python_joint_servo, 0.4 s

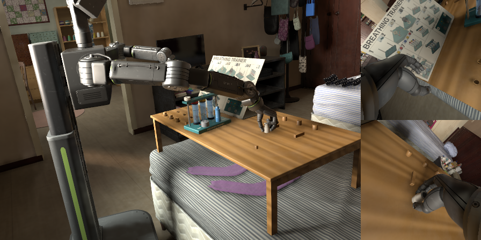R joints 85 31 -114 47 84 -34 34, 715 -304 239, 0 0 -100, 99 -10 0, 19, tips 12 22 104, 20 53 105, 5 54 105, -9 34 55, -18 32 50. L joints 99 69 -106 109 75 -47 27, 538 280 352, 0 0 -100, -94 34 0, 43, tips 12 -12 104, 20 -67 105, 5 -67 105, -8 -34 55, -18 -33 50. Torso joints 673. Base. Camera 107 -1346 698, 22 92 -31, 96 -26 -10
right.servo_j([1.480, 0.546, -1.983, 0.829, 1.465, -0.597, 0.595])
right.gripper.move(0.019)
right.move_thumb(0.012, 0.022, 0.104)
right.move_index(0.020, 0.053, 0.105)
right.move_middle(0.005, 0.054, 0.105)
right.move_ring(-0.009, 0.034, 0.055)
right.move_little(-0.018, 0.032, 0.050)
left.servo_j([1.725, 1.202, -1.846, 1.900, 1.303, -0.825, 0.464])
left.gripper.move(0.043)
left.move_thumb(0.012, -0.012, 0.104)
left.move_index(0.020, -0.067, 0.105)
left.move_middle(0.005, -0.067, 0.105)
left.move_ring(-0.008, -0.034, 0.055)
left.move_little(-0.018, -0.033, 0.050)
torso.move(0.673)
base.move(0.000, 0.000, 0.000)

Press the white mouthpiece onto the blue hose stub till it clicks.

right.servo_j([1.662, 0.632, -2.092, 1.175, 1.304, -0.674, 0.891])
right.gripper.move(0.002)
right.move_thumb(0.015, 0.040, 0.099)
right.move_index(0.019, 0.047, 0.102)
right.move_middle(0.004, 0.045, 0.102)
right.move_ring(-0.009, 0.034, 0.052)
right.move_little(-0.018, 0.033, 0.047)
left.servo_j([1.725, 1.202, -1.847, 1.901, 1.302, -0.825, 0.464])
left.move_little(-0.018, -0.033, 0.049)
